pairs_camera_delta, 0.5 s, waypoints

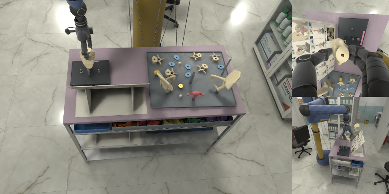R -322 -247 1318, -4 62 78, -10 -78 61, 45, tips 0 -35 176, 15 32 178, -15 33 178. Base. Camera 2159, 6 -50 -86

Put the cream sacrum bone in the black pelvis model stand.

position x=-17 y=+9 z=+7 rotation rx=-0.2 ry=-0.4 rz=+0.3 grip=-14 thumb thumb_x=+0 thumb_y=+12 thumb_z=-3 index index_x=+0 index_y=-8 index_z=-2 middle middle_x=+0 middle_y=-9 middle_z=-2 | base forward=+0 left=+0 turn_left=+0.0
